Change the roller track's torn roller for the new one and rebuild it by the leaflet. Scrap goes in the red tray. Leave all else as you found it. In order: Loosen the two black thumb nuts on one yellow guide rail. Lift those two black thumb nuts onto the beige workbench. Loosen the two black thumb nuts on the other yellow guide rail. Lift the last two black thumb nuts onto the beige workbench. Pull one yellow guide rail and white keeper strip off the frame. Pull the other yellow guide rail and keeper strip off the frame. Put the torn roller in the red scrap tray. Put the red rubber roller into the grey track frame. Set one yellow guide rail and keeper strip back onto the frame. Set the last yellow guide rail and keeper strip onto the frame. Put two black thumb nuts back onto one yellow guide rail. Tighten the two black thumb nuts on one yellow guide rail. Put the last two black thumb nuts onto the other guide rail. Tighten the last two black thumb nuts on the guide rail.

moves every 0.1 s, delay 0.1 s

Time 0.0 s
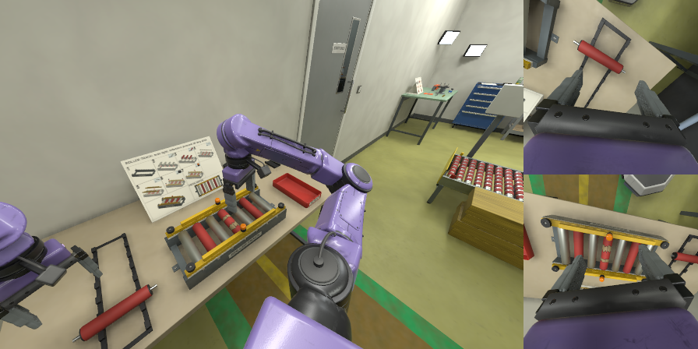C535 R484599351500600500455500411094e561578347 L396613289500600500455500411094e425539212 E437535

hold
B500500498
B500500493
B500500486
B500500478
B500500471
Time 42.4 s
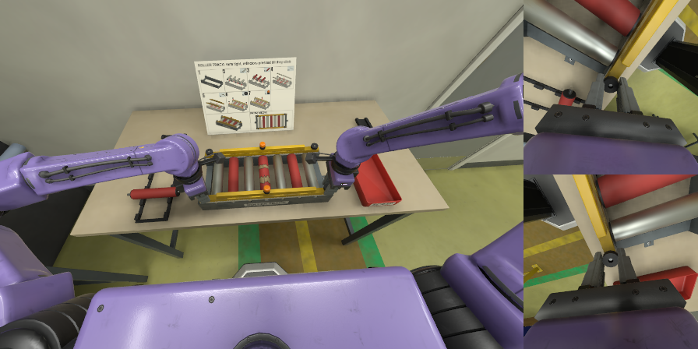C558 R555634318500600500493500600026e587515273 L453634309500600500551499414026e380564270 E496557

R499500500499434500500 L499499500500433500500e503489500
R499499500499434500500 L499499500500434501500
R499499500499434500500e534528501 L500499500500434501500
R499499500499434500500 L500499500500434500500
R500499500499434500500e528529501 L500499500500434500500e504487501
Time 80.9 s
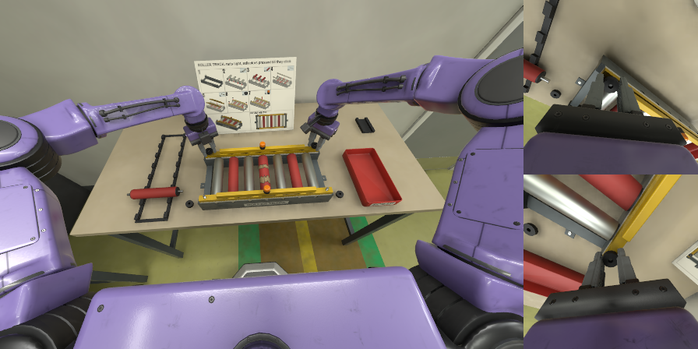C558 R551634365500600500420500560025e581536299 L449634356500600500578500562027e402556290 E496557

R499499499499434501500 L501499500500434500500
R499499500500434500500e520518501 L501499500500434500500
R499499500500434500500 L501499500500434500500
R499499500500434500500 L500499500500434500500e514483499
R499499500500434500500 L501498500500434500500
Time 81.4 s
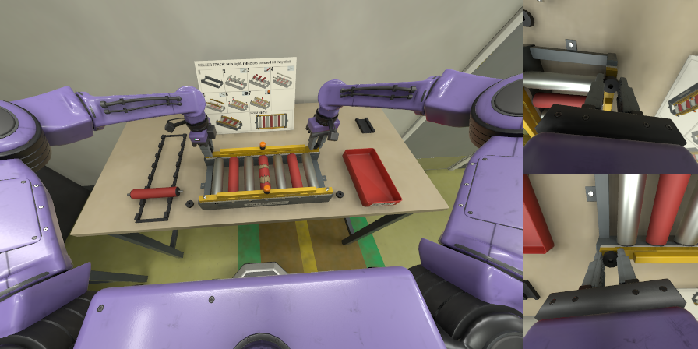C558 R551633364500600500411500455025e592545299 L449634356500600500479500598027e408547289 E496557

R499498500500434500500e514518501 L501498500500434500500
R499498500500434500500 L501498500500434500500
R499498500500434500500 L500498500500434500500e518484499
R498498500500434500500 L500498500500434500500
R498498500500434500500e509516501 L500498501500434500500
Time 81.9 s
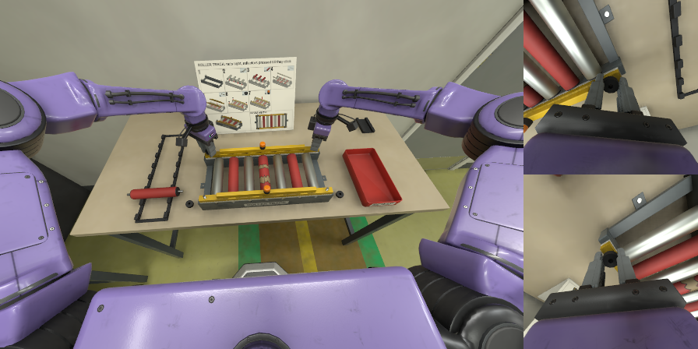C558 R551633364500600500490500400025e597552299 L449634355500600500406500535027e416539289 E496557

R498498500500434500500 L500498501500434500500
R499498499500434500500 L500498501500434500500
R499498499500434500500e507515500 L500498501500433500500e525488498
R498498499500434500500 L500498500501433500500
R499498499500434500500 L500497501501434500500
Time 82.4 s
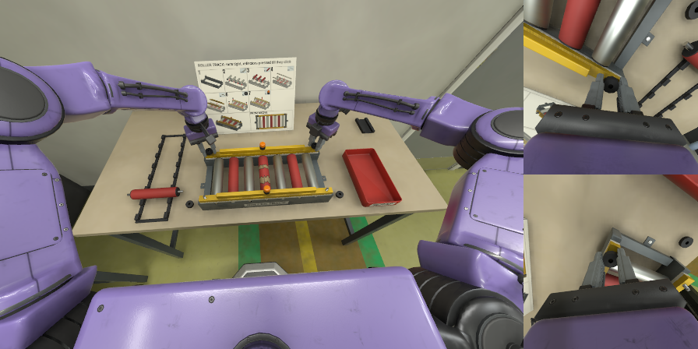C558 R551634364500600500572500431025e600558299 L449634355500600499415500447027e425534288 E496557

R499497499500433500500e505514500 L500497501501434500500
R499497499500434500500 L500497500500434500500
R499497499500434500500 L500497500500434501500e526494497
R499497499500434500500 L500497500500434501500
R499497499500434500500e503512500 L500497500500434501500
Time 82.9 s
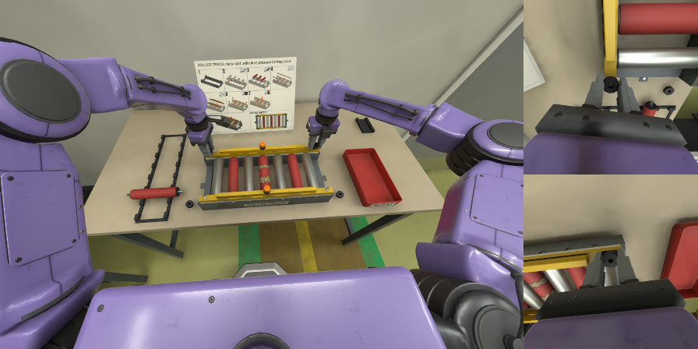C558 R551633364500600500597500524025e602564299 L449633355500600500499500400027e436531287 E496557

R499497499500434500500 L500497500500434501500
R499497499500446500500 L500498500500446500500
R500500499499467500500 L500500500500468500500
L499500500500487500500
hold
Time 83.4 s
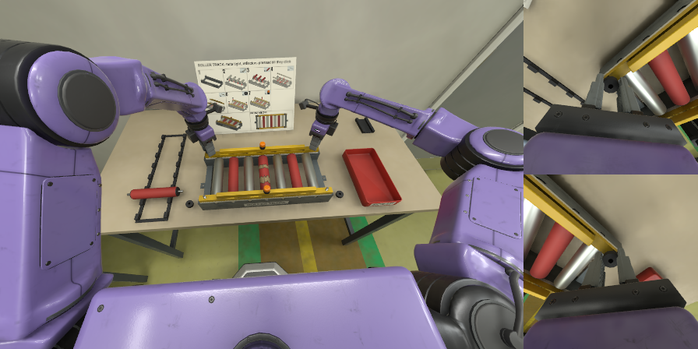C558 R551632365500600500552500586025e603568300 L449633356500600500570500428027e446530287 E496557

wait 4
L500500499
hold
hold
hold
R500498500500505500500e501501499 L500497500500506500500
R500495500500512500500e501499499 L499494500500513500500
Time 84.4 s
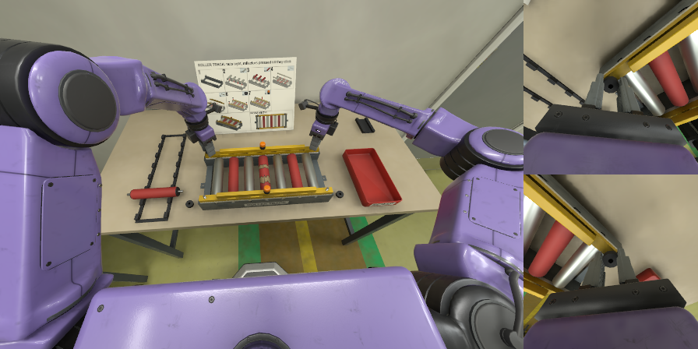C558 R551632364500600500552500585025e603568300 L449632355500600500570500428027e446530287 E496557

R502490500500524500500e501496499 L498490499500525500500
R505487499500534500500 L495487498500536500500
R514488498500540499500 L486489496500547500500
R524491497500541499500 L476492494500553500500e462494494
R535496496500539500500 L465497491500558500500
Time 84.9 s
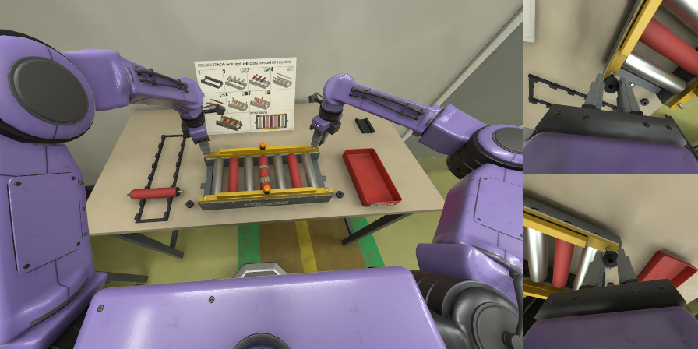C558 R555628364500600500586500551025e605564298 L445628354499600500521500402027e438527285 E496557

R541503495500537500500 L460503490500560500500
R538512495500536500500 L463512490499561500500
R531521496500535500500 L470521492499561500500
R520532498500535500500 L481533496500562500500e463523507
R510541500500535500500e501513501 L490542499500561500500e468529511
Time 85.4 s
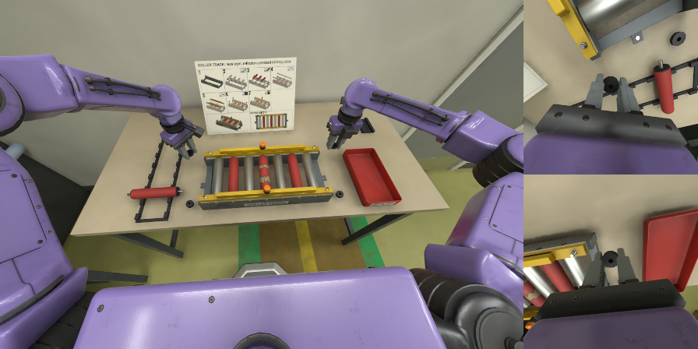C558 R570634363499600500600501498025e612565292 L430634351500600500434500425027e418531284 E496557

R503546500500534499500e497515505 L497546500500559500500e474533513
R500546500500531499500 L499545500500554500500
R500539500500523500500 L500539500501542500500
R500530500501516500500 L500531499501529500500
R500520500501508500500 L501520499501515500500
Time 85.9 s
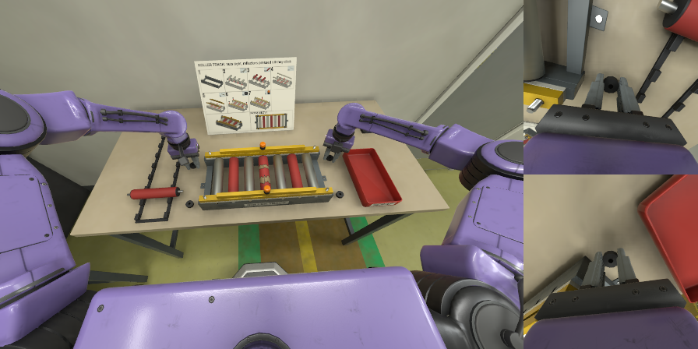C558 R571652363500600499591500459025e611570294 L430652350500600500401500486027e411542288 E496557

R500512499 L500511499
L500504500
hold
L500500500500500500500
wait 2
R500500500500501500515 L500500500500500500513
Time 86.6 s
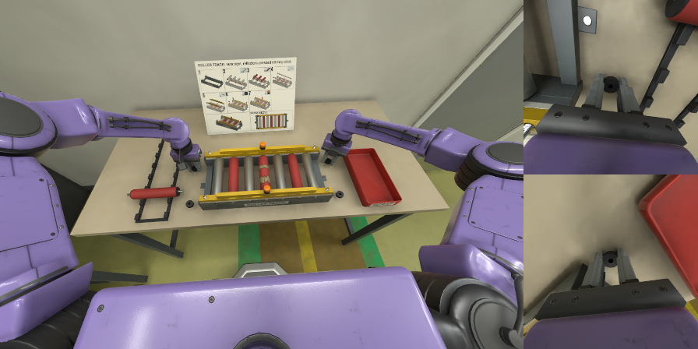C558 R571656363500600500589500455025e610571295 L430656351500600500400500495027e410546290 E496557

hold
hold
hold
R500498500 L500498500
R500493500 L500493499
R500484500500503500500 L500483499500505500500
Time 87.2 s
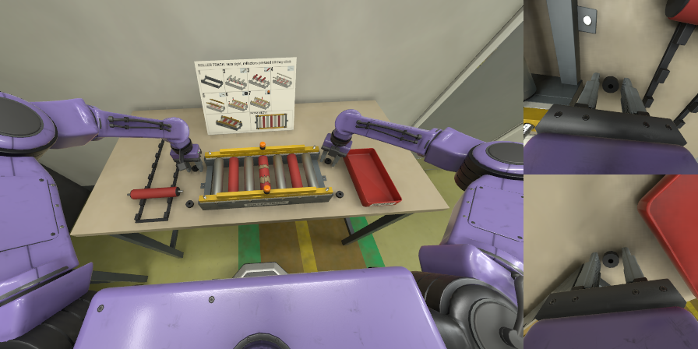C558 R571656363500600500589500454040e610571295 L430656351500600500400500495040e410546290 E496557

R500471499500508500500 L500471499500513500500
R500459499500517500500 L500459500500526500500
R500450499500526500500e504480493 L500450500500540500500e479488481
R497447500500534500500e501479494 L503447501500552500500e478491481
R492449501500538500500 L507450502499558500500e481496485
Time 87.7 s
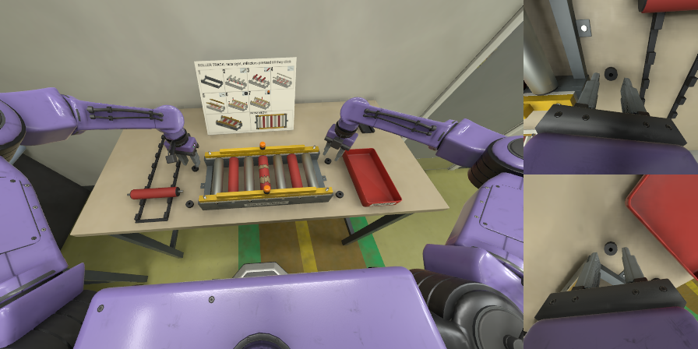C558 R571643363500600500579500439040e612565293 L430643350500600501402500522040e406540285 E496557

R482458502499540500494 L517459504499561500495e491501494
R468472504499540500500 L530472508499562500500e501507505
R460487505499538500496 L539487511500558500494e510512514
R458500506500533500500 L541500512500550500500e515515519
R467507505500525500500 L533508509500537500500
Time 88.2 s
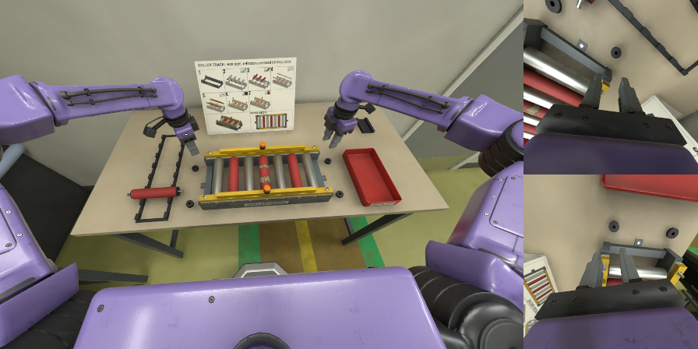C558 R561626364500600500532500405032e607556295 L439626353500600500457500590032e403541283 E496557

R478509502500515500500 L522510505500523500500
R489507500500507501500 L511508502501511500500
R496504500
hold
R500500500500500500500
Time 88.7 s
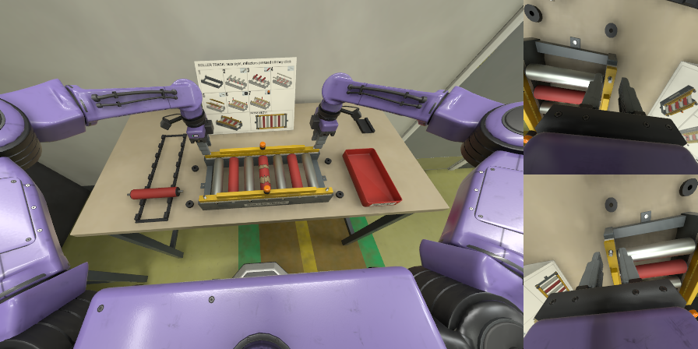C558 R552629364500600500509500400032e600554299 L448629355500600500491500600032e407545288 E496557

hold
hold
R500503500 L500503500
R500507500 L500507499
R501514500 L500514499
